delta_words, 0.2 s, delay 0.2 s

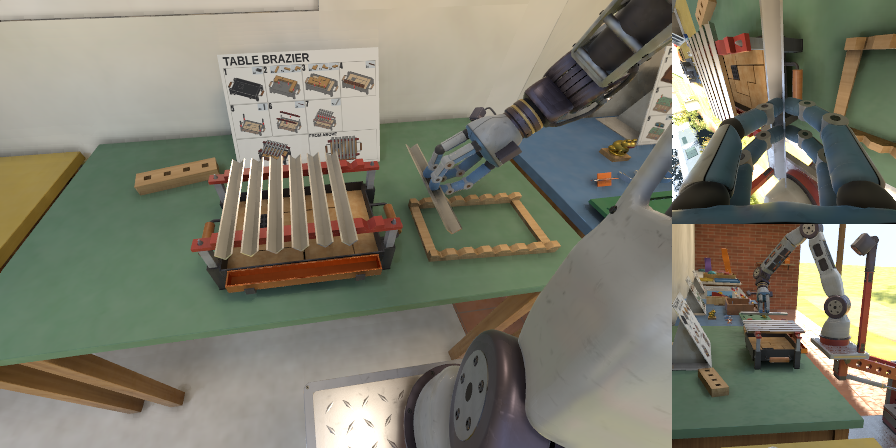R 193 341 407, -69 72 -7, 72 69 8, 0, tips 18 -6 146, 18 6 147, -18 6 146, -18 -6 146. Base. Camera 503, 0 76 65, 100 0 0

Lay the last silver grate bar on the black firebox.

R left 50 up 27 near 5 ccw 1 tipleft 1 open 1t500513494i500479489m500481490r500517492 B500500500
